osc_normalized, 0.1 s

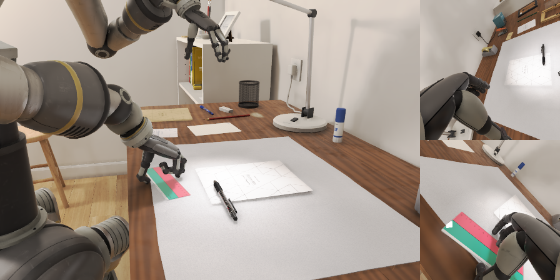R 389 168 4, -3 2 -100, 53 85 0, 36, tips 13 6 95, 13 72 95, 5 37 62, -9 34 55, -18 33 50. L 349 392 238, 0 0 -100, -100 0 0, 81, tips 13 10 103, 18 -89 104, 3 -89 105, -11 -90 102, -24 -88 86. Camera 826 -351 320, -50 81 -32, 85 53 0

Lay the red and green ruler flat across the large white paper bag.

[0.000, -0.001, -0.018, 0.000, 0.000, 0.000, 0.23, 0.001, 0.010, -0.004, 0.001, -0.013, -0.005, 0.000, 0.000, 0.000, 0.000, 0.000, 0.000, 0.000, 0.000, 0.000, 0.000, 0.000, 0.000, 0.000, 0.000, 0.000, -1.00, 0.000, 0.000, 0.000, 0.000, 0.000, 0.000, 0.000, 0.000, 0.000, 0.000, 0.000, 0.000, 0.000, 0.000, 0.000]
